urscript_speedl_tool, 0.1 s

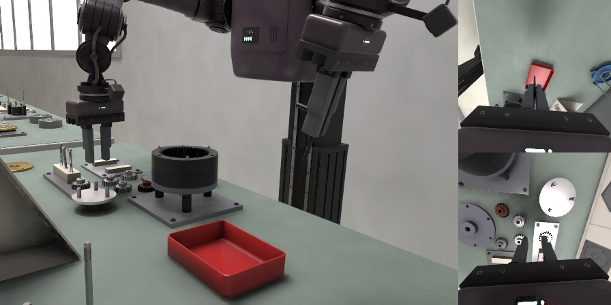R -276 211 853, 0 100 0, -65 0 -76, 27. L 107 71 482, -19 97 17, -66 0 -75, 5. Base. Camera 293, 1 22 98, 100 -4 0

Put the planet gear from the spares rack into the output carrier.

speedl(in_tool([-0.086, 0.096, 0.029, -0.02, 0.00, -0.08]), a=5) # right
rq_move(192) # right
speedl(in_tool([0.000, 0.000, 0.000, 0.00, 0.00, 0.00]), a=5) # left
rq_move(255) # left
set_base([0.000, 0.000, 0.00])
